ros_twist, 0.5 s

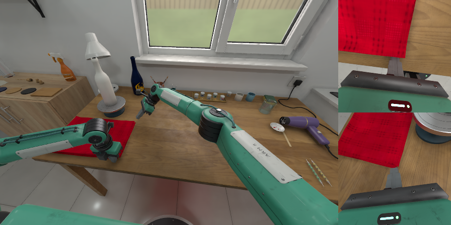R 647 271 797, -29 60 -74, 90 43 -1, 0. L 380 307 765, 0 0 -100, -2 -100 0, 0. Camera 137 14 1307, 74 10 -66, 13 -99 0

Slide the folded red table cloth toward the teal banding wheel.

right_twist: {linear: {x: 0.001, y: 0.000, z: -0.001}, angular: {x: 0.00, y: 0.00, z: 0.00}}
right_gripper: {position: 0.000}
left_twist: {linear: {x: -0.002, y: 0.004, z: 0.043}, angular: {x: 0.00, y: 0.01, z: 0.00}}
left_gripper: {position: 0.015}
